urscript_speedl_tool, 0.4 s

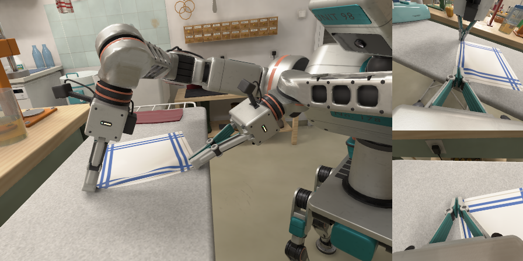R -241 274 412, -43 90 -12, -25 0 97, 2. L -24 275 467, -86 45 -23, -25 0 97, 2. Camera 1176, -4 40 91, 100 10 0

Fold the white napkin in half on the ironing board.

speedl(in_tool([0.009, -0.004, -0.017, 0.00, 0.00, 0.00]), a=5) # right
rq_move(250) # right
speedl(in_tool([0.017, -0.004, -0.009, 0.00, 0.00, 0.00]), a=5) # left
rq_move(246) # left
